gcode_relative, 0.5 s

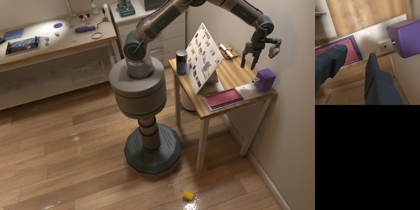R 617 -268 1041, 0 0 -100, 77 -64 0, 36. Base. Camera -141 -995 1843, 16 64 -75, 93 -34 -10

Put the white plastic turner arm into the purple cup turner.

G91 G1 X11.2 Y20.0 Z-0.6 A-0.1 B0.2 C20.2 S36.0
